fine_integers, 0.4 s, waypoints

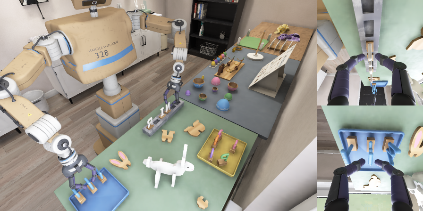R 459 -488 849, 28 1 -96, 0 100 1, 22, tips 0 -20 146, 0 19 147. L 425 124 859, 0 -35 -94, 100 -1 0, 24, tips 0 20 146, 0 -20 147. Base. Camera 894 -522 1547, -49 57 -66, 77 64 -2
45926,-48812,84929,76,28619,155,2240,0,-2007,14595,0,1892,14667,42514,12388,85886,20324,20218,-3691,2351,0,2026,14613,0,-1985,14691,0,0,0

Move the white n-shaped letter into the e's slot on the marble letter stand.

45927,-48813,84937,76,28619,157,2357,0,-2058,14595,0,1981,14667,42480,12387,85867,20301,20208,-3695,1688,0,1526,14613,0,-1385,14691,-1,-6,0
